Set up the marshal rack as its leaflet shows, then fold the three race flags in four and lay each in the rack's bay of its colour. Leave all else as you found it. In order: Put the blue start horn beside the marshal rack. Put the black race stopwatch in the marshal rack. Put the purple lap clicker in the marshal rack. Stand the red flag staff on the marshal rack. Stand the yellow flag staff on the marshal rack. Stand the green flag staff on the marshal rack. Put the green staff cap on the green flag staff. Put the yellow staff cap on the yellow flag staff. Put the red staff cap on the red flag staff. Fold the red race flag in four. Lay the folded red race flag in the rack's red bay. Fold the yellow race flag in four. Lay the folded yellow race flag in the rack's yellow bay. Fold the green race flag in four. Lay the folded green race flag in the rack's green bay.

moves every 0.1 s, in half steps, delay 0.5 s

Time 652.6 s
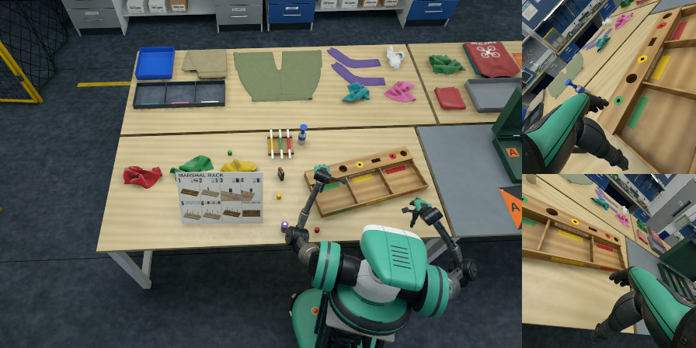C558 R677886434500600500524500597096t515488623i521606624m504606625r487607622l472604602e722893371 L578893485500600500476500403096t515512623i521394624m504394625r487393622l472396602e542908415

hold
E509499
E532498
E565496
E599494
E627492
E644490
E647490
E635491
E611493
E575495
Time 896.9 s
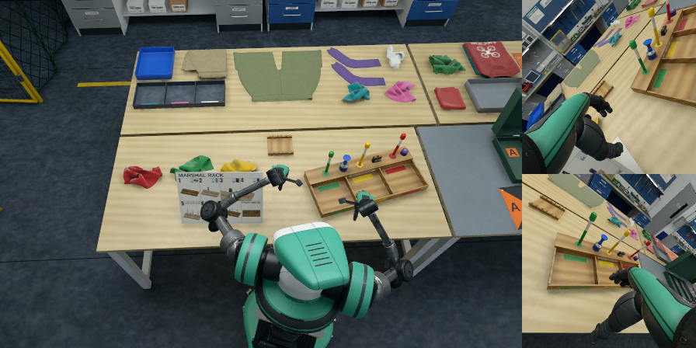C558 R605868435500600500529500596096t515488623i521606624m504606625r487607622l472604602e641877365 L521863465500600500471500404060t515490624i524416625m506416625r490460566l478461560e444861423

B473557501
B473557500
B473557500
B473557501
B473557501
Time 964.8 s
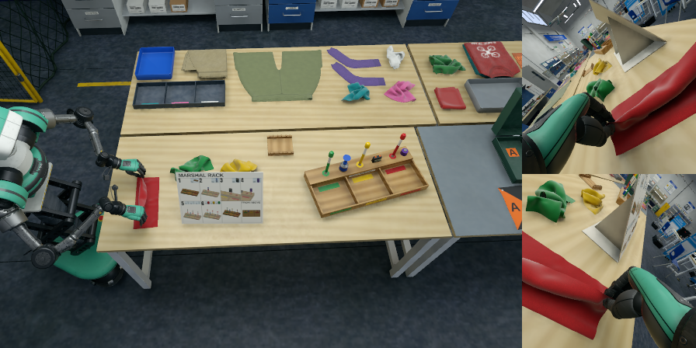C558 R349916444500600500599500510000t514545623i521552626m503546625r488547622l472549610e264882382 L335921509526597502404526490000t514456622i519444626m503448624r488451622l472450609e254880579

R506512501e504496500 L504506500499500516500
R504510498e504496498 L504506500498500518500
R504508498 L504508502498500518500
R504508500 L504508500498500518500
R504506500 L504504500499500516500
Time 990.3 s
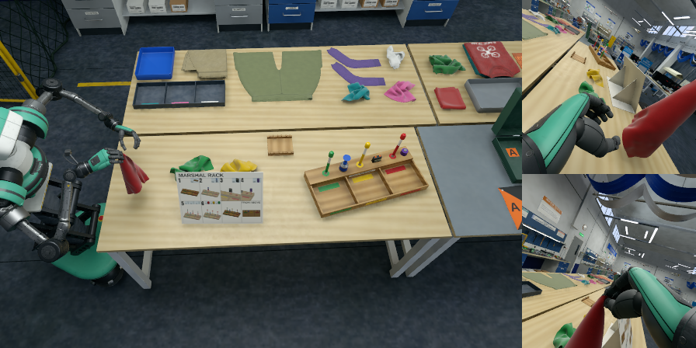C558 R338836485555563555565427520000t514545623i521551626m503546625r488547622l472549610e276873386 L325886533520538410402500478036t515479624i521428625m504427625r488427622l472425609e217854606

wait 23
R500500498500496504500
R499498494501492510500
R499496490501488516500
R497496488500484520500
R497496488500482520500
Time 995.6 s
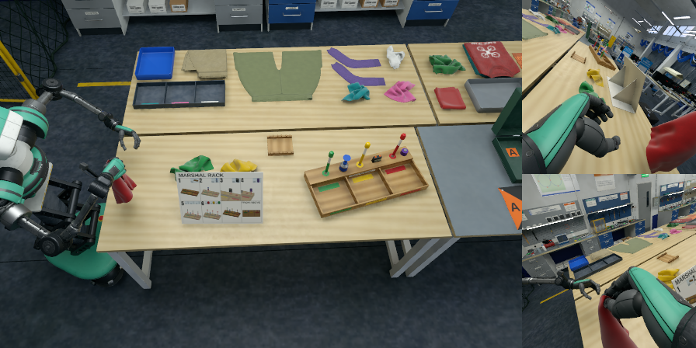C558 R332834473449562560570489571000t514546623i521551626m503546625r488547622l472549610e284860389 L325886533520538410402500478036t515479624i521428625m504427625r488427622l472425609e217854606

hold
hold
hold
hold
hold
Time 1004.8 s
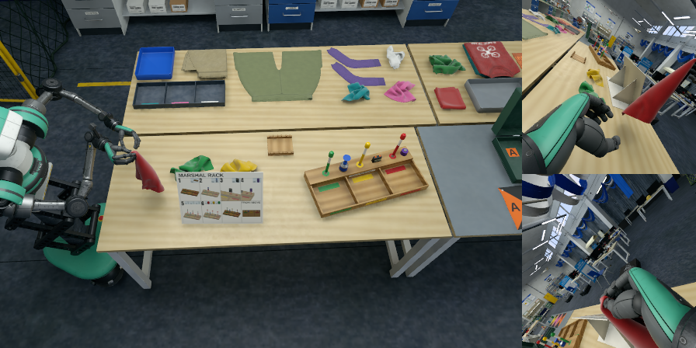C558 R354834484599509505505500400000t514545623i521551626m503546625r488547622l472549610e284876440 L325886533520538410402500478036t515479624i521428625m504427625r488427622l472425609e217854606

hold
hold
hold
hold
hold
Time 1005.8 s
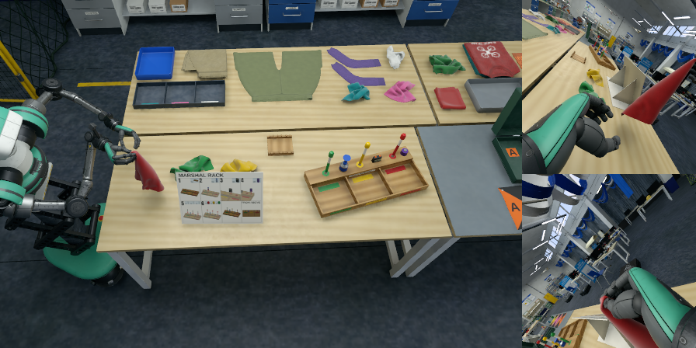C558 R354834484599509505505500400000t514545623i521551626m503546625r488547622l472549610e284876440 L325886533520538410402500478036t515479624i521428625m504427625r488427622l472425609e217854606

hold
hold
hold
hold
hold
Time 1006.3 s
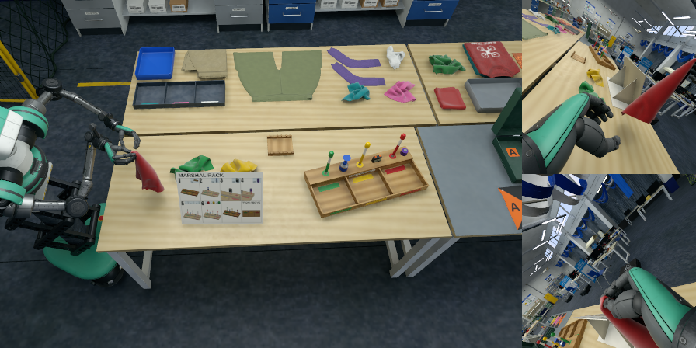C558 R354834484599509505505500400000t514545623i521551626m503546625r488547622l472549610e284876440 L325886533520538410402500478036t515479624i521428625m504427625r488427622l472425609e217854606

hold
hold
hold
hold
hold
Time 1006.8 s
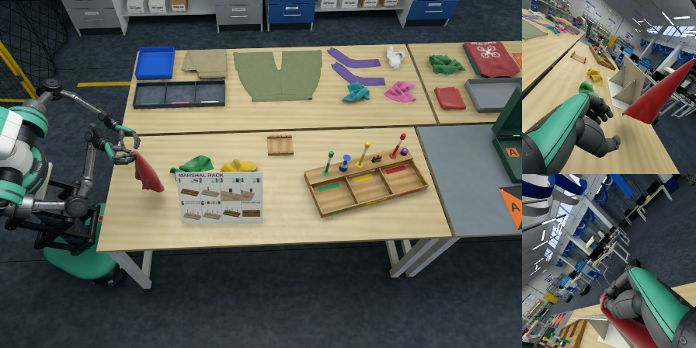C558 R354834484599509505505500400000t514545623i521551626m503546625r488547622l472549610e284876440 L325886533520538410402500478036t515479624i521428625m504427625r488427622l472425609e217854606

hold
hold
hold
hold
hold
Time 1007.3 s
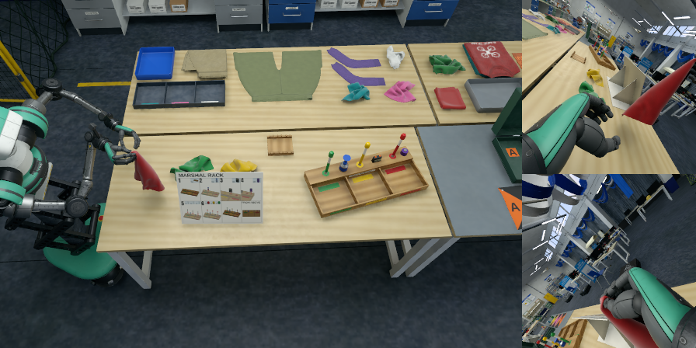C558 R354834484599509505505500400000t514545623i521551626m503546625r488547622l472549610e284876440 L325886533520538410402500478036t515479624i521428625m504427625r488427622l472425609e217854606

hold
hold
hold
hold
hold
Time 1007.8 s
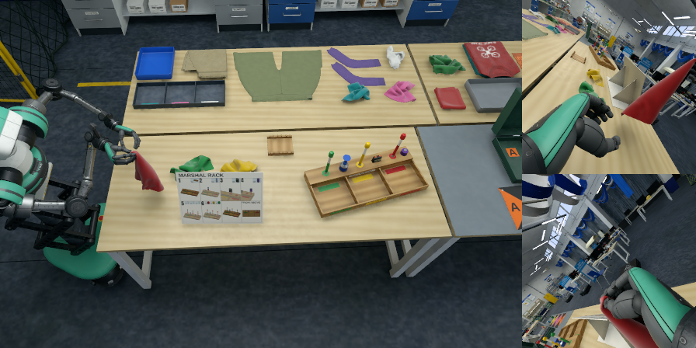C558 R354834484599509505505500400000t514545623i521551626m503546625r488547622l472549610e284876440 L325886533520538410402500478036t515479624i521428625m504427625r488427622l472425609e217854606

hold
hold
hold
hold
L501504492498494498500
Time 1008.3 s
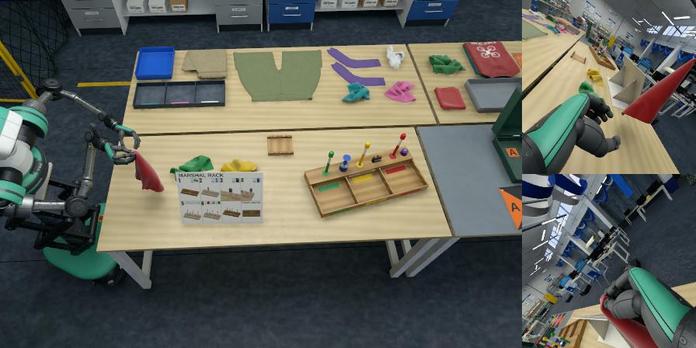C558 R354834484599509505505500400000t514545623i521551626m503546625r488547622l472549610e284876440 L325886533520538410402500478036t515479624i521428625m504427625r488427622l472425609e217854606

L499506484496490498500e510480503
L496504476494492495500e518472504
L498502482496492498500e518468506
L497508492498490500500e514476503
L499504494498490498500e510482501
L497508490496492498500e510494501
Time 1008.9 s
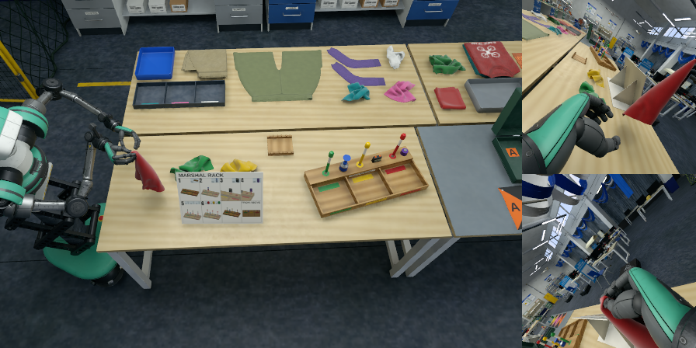C558 R354834484599509505505500400000t514545623i521551626m503546625r488547622l472549610e284876440 L325887532523537410403500476036t515479624i521428625m504427625r488427622l472425609e217854606

L498508480494488497500e514504497
L498514474494482497500
L499512468494478495500
L497516466492478495500
L497514466492480495500
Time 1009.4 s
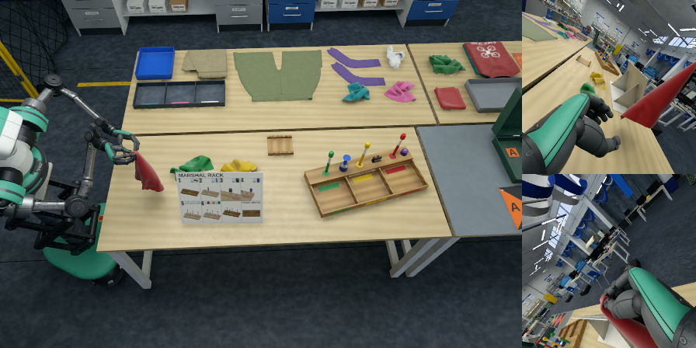C558 R355834484599509505505500400000t514545623i521551626m503546625r488547622l472549610e284876440 L325888528531533411405502468036t515479624i521428625m504427625r488427622l472425609e220848607

L497514468492480495500
L497514466492478495500
L497514466492478495500
L497514464492478495500
L497512464492478495500
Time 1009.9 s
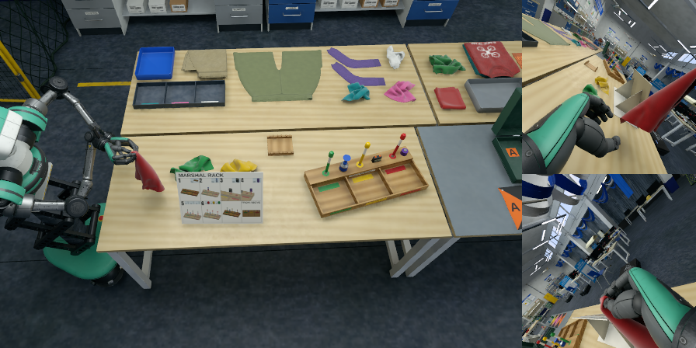C558 R354834484599509505505500400000t514545623i521551626m503546625r488547622l472549610e284876440 L326891522546527415412502453036t515479624i521428625m504427625r488427622l472425609e225851606

L497514464492478495500
L499512466492480495500
L499512466492480495500e536550461
L499512466493478493500e536550457
L501512470494480495500
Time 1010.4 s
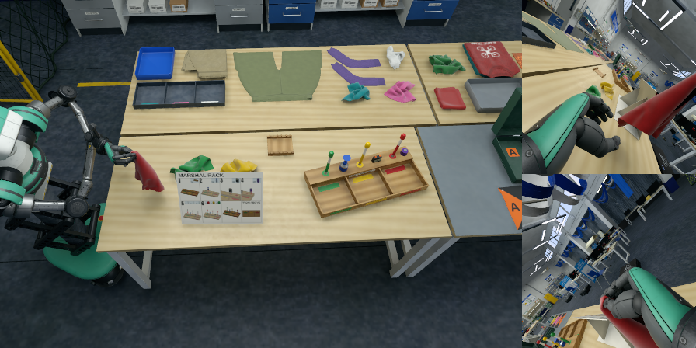C558 R354834484599509505505500400000t514545623i521551626m503546625r488547622l472549610e284876440 L326894513562519424422502437036t515479624i521428625m504427625r488427622l472425609e232862601

L502510474494484495500
L502508480496488498500
L499506484496490498500
L499502490
hold
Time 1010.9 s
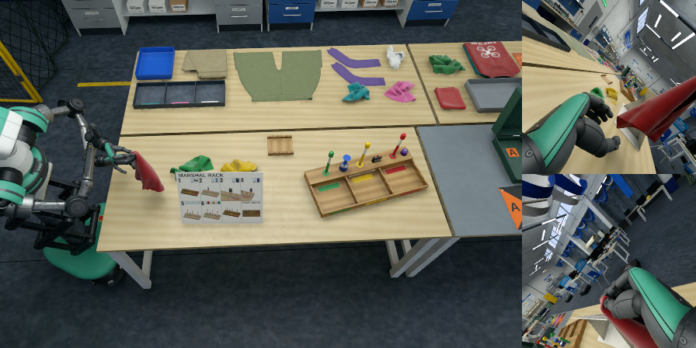C558 R354834484599509505505500400000t514545623i521551626m503546625r488547622l472549610e284876440 L326897505576512436435501424036t515479624i521428625m504427625r488427622l472425609e241875592

L500500500
hold
hold
R498494500e506492497 L504496496496502498500
R498486500e511484493 L507492495495502493500t500501500i500499500r500499500
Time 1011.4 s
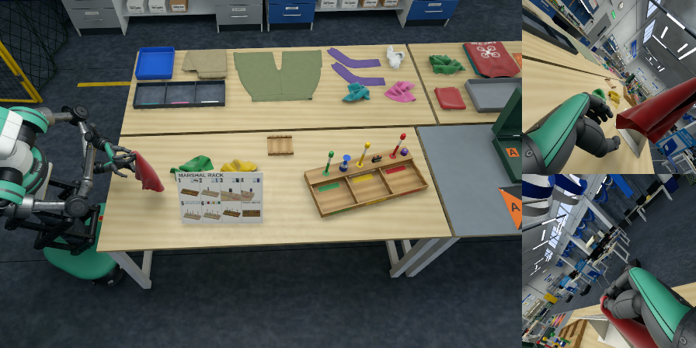C558 R354834484599509505505500400000t514545623i521551626m503546625r488547622l472549610e284876440 L326899501581508442442500418036t515479624i521428625m504427625r488427622l472425609e244882584

R498480498e515480493 L511490491491504489500
R500478498e514478495 L513488487489506487500m500499500l500499500
R500478500e514478495 L513488485487506485500
R500474500e512474497 L513486487487506485500r500499500
R500476500e513476495 L511488487487506487500
R498474500e512476497 L511486487487506487500t500501500i500499500m500499500l500499500
R500476500e510480501 L511488485487506485500
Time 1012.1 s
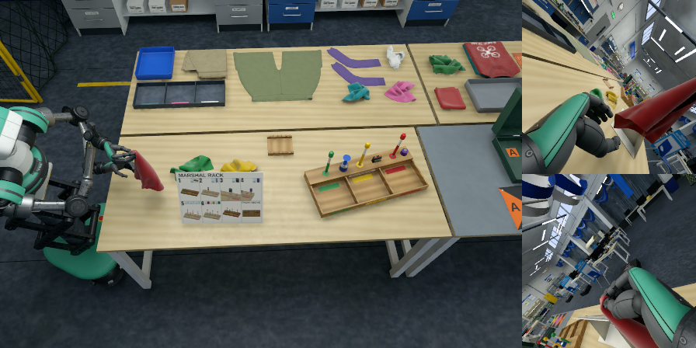C558 R354832484599509505505500400000t514545623i521551626m503546625r488547622l472549610e286874439 L328897500581503441441500419037t515479624i521427625m504427625r488427622l472425609e245882584

R500476502 L513486485487506485500r500499500
R500476502 L513488487487506487500t500501500
R498476502 L515488487487506487500t500501500i500499500m500499500l500499500
R498476500 L513488487487506485500
R498476500 L513488487487506485500t500501500r500499500
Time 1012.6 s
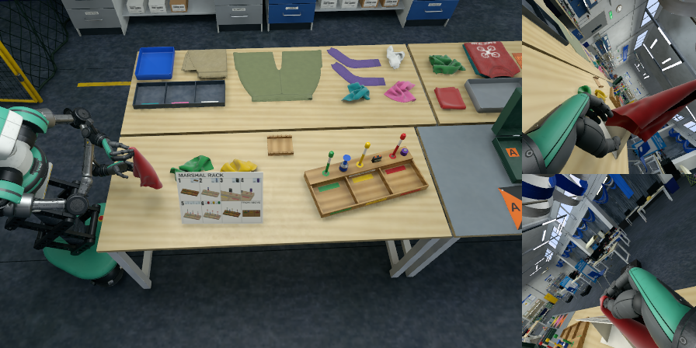C558 R354826484599509505505500400000t514545623i521551626m503546625r488547622l472549610e289868438 L331894497577487437436498423039t515480624i521427625m504426625r488426622l472424609e247884581

R500476500 L513488485489506487500
R500478500 L513486485489506487500t500501500i500499500m500499500l500499500
R500478500 L513486485487506487500
R498478500500500498500 L513488487487506487500t500501500r500499500
R500480498 L511488487489504487500
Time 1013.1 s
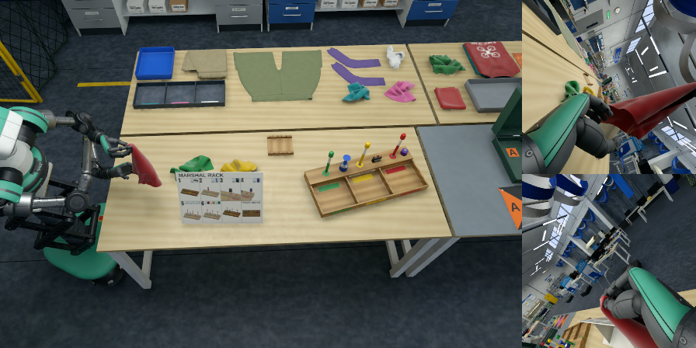C558 R354820484599509505505500400000t514545623i521551626m503546625r488547622l472549610e291864440 L334890493570470436432498427041t515481624i521425625m504425625r488425622l472423609e250886577

R500484498 L509490489491504489500
R500486498 L507492493493504491500
R500488500 L507494495494502495500
hold
hold
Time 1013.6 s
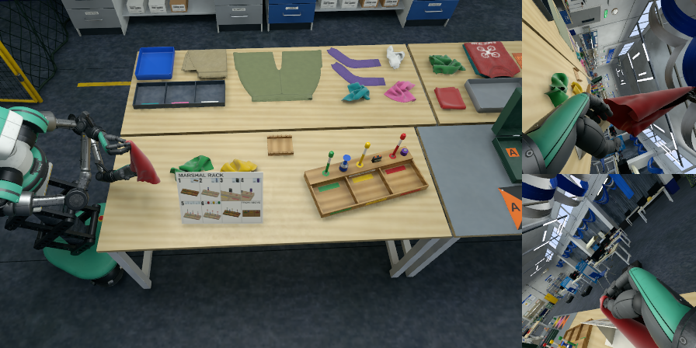C558 R354814484599509505505500400000t514545623i521551626m503546625r488547622l472549610e291861441 L337886490562455436428499430043t515482624i521424625m504424625r488424622l472422609e253888571

L498500500500500500500
hold
hold
hold
hold
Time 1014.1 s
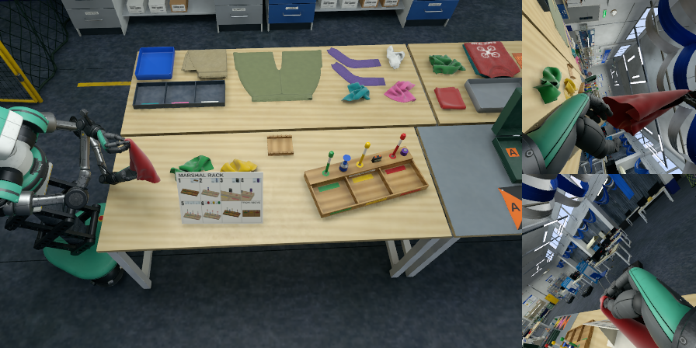C558 R354811484600509505505500400000t514545623i521551626m503546625r488547622l472549610e292859442 L339884488558447438427500432043t515482624i521424625m504424625r488423622l472422609e255889568

hold
hold
hold
L504498498498504498500r500501500
L507494495498506498500r500502500l500501500
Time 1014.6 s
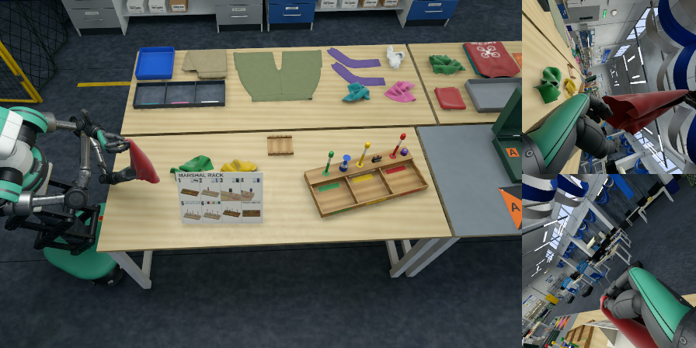C558 R354811484600508505505500400000t514545623i521551626m503546625r488547622l472549610e292859442 L339884488558447438427500432043t515482624i521424625m504424625r488423622l472422609e255889568

L511492493498510498500t501495500i500502500m500501500
L511492491498512500500t500498500m500502500r500502500l501502500e514486501
L511492491496512498500t500496500m500501500
L509490491496512498500t501490498i500505499m500503499r500502500l500502500
L511490491498512498500t500499500i500500501m500501500
L513490491498512498500t500495499i500503500m500502500r500502500l500502500
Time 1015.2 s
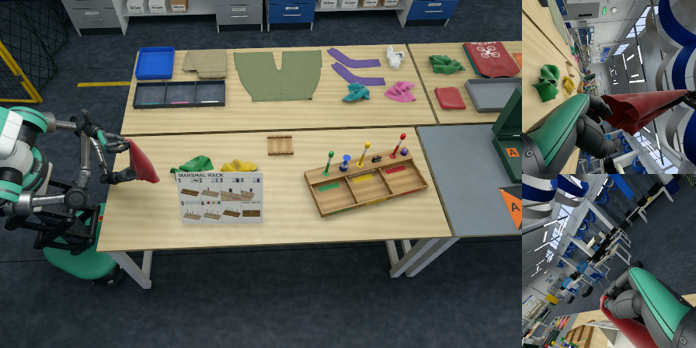C558 R354811484600509505505500400000t514545623i521551626m503546625r488547622l472549610e292859442 L340884487555446437425500434043t515482624i521424625m504424625r488424622l472422609e256888567

L513492491498514498500t499504501i500500501
L511492491496514498500t500499500i500502499m500500501r500502500l500502500
L513492493496512500500t500494499i500504499m500502500
L511492491496512500500t500502500i500501500m500501500r500502500l500502500
L511492491498512498500t500498500i500502500
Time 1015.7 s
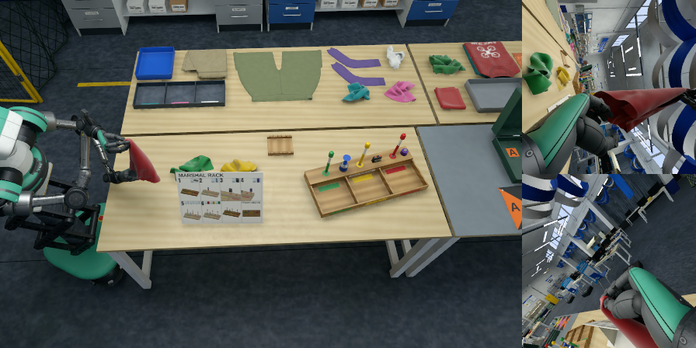C558 R354811484600509505505500400000t514545623i521551626m503546625r488547622l472549610e292859442 L343881485547443433418500443033t515475624i521427625m504427625r488427622l472425609e259886567

L511492491498512498500t500503501i500500501m500502500r500502500l500502500
L511490491498512498500t500498500i500501500m500501500
L513490491498512498500t501492498i500504499m500503499
L513482489498510498500t500501500i500501500m499500500
L511476489t500497500i500502500m500501500
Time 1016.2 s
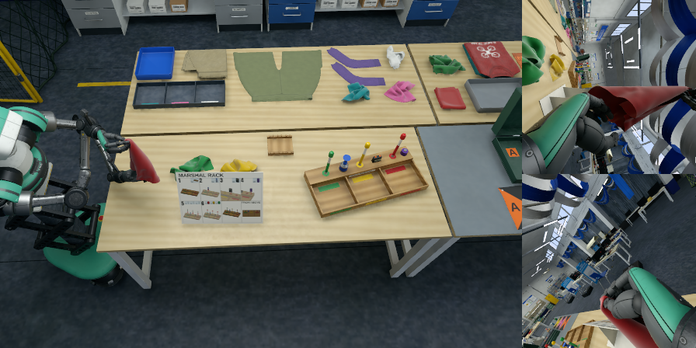C558 R354811484600509505505500400000t514545623i521551626m503546625r488547622l472549610e292859442 L345880482539440430412499452029t515474623i521431625m504428625r488429622l472427609e261884567

L509468493t499505502i500498501m500501501
L509464495500500500500t500499500i500501500m501500500e510486505
L506468499t500503500i500499500m500501500e509484507
L502472500t500502500i500499500
L500476502
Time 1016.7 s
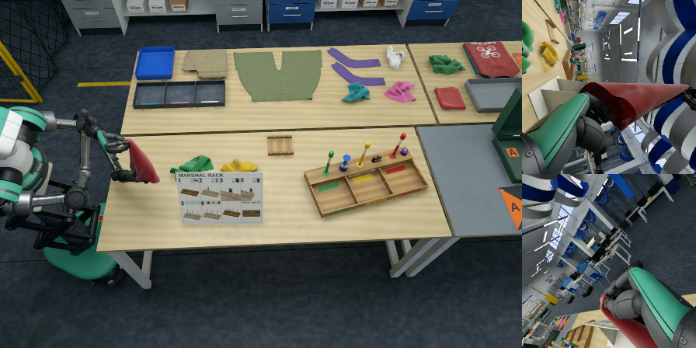C558 R354811484600509505505500400000t514545623i521551626m503546625r488547622l472549610e292859442 L348876480530438427408500461025t515471623i521433625m504430625r488431622l472429609e264881565

L498482500
hold
L498496500
hold
hold
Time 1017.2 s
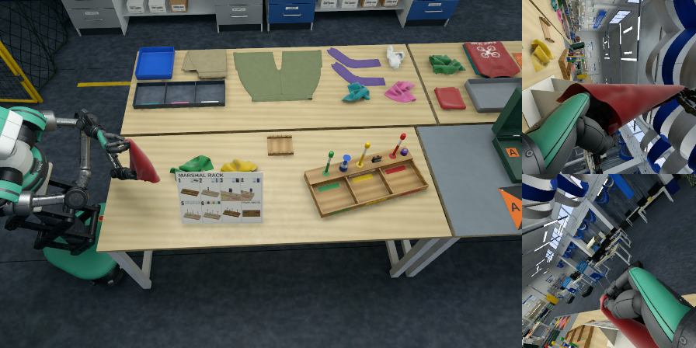C558 R354811484600509505505500400000t514545623i521551626m503546625r488547622l472549610e292859442 L350869479530438427408500461027t515474624i521432625m504431625r488431622l472429609e266878566

L500500500
hold
hold
hold
hold
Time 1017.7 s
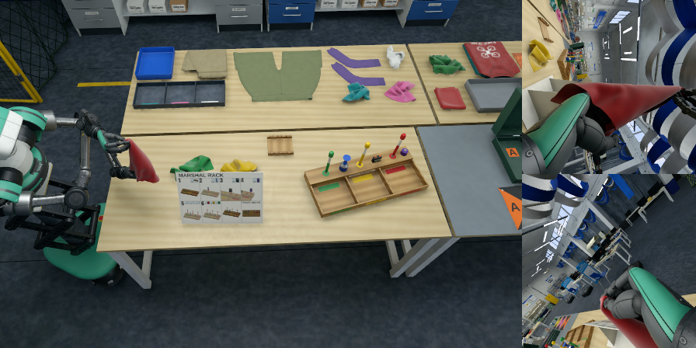C558 R354811484600509505505500400000t514545623i521551626m503546625r488547622l472549610e292859442 L349867479530438427408500461028t515474624i521432625m504431625r488431621l472429609e266878567

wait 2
L498500498r500502500l500503500
L498500496t500495499i500503499m500501500r500506500l500506500
L499498492t500498500i500502500m500502500r500502500l500502500
L501498490t500495499i500503500m500501500r500504500l501504500
L501498490t501487497i500506499m500503499
L501498492t500501500i500499500m500501500r500501500l500501500
L499498494t500497500i500502500m500502500r500503500l500503500
